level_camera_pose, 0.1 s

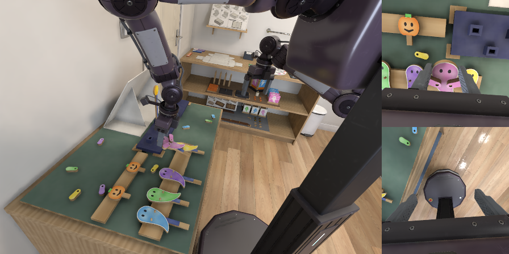R 338 344 826, 0 100 0, 94 0 33, 110. L -57 473 585, -13 99 3, 24 0 97, 50. Base. Camera 1383, 6 57 82, 99 -11 0
R584586457500600500594500533110 L486618396487599503524500597050 B500500500

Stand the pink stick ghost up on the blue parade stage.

L483614399475597506524500597040
